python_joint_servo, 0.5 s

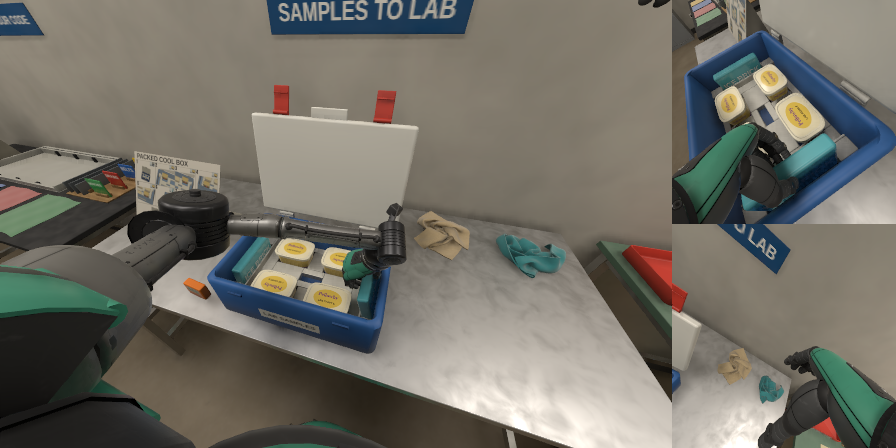R joints 123 31 -72 60 -101 100 -153, 548 -211 1484, 0 0 -100, 100 0 0, 96, tips 15 -12 123, 21 106 124, 4 106 125, -13 107 122, -28 104 102. L joints 71 29 -92 100 51 -98 166, 460 78 954, 25 -29 -93, -8 -96 28, 25, tips 16 -26 124, 21 -67 125, 4 -66 125, -13 -64 121, -27 -63 109. Torso joints 384. Base. Head 20 40. Camera 88 29 1451, 71 26 -65, 34 -94 -1
right.servo_j([2.143, 0.549, -1.263, 1.055, -1.767, 1.753, -2.663])
right.gripper.move(0.096)
right.move_thumb(0.015, -0.012, 0.123)
right.move_index(0.021, 0.106, 0.124)
right.move_middle(0.004, 0.106, 0.125)
right.move_ring(-0.013, 0.107, 0.122)
right.move_little(-0.028, 0.104, 0.102)
left.servo_j([1.243, 0.503, -1.608, 1.754, 0.889, -1.704, 2.897])
left.gripper.move(0.025)
left.move_thumb(0.016, -0.026, 0.124)
left.move_index(0.021, -0.067, 0.125)
left.move_middle(0.004, -0.066, 0.125)
left.move_ring(-0.013, -0.064, 0.121)
left.move_little(-0.027, -0.063, 0.109)
torso.move(0.384)
base.move(0.000, 0.000, 0.000)
head.move(0.351, 0.697)

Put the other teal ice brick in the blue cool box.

right.servo_j([2.144, 0.548, -1.263, 1.055, -1.767, 1.754, -2.663])
left.servo_j([1.239, 0.512, -1.610, 1.757, 0.887, -1.697, 2.893])
left.gripper.move(0.030)
left.move_thumb(0.017, -0.023, 0.124)
left.move_index(0.021, -0.069, 0.125)
left.move_middle(0.004, -0.069, 0.125)
left.move_ring(-0.013, -0.066, 0.121)
left.move_little(-0.027, -0.066, 0.109)
